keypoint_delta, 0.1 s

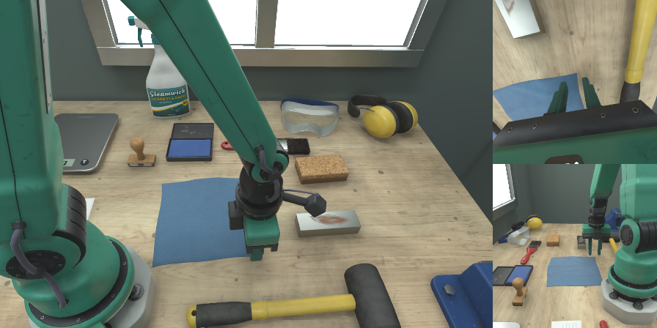R 28 481 279, 0 100 0, 11 0 -99, 28. Camera 514, 2 70 71, 100 -3 0

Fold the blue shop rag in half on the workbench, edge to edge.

R500518500500499500500499500
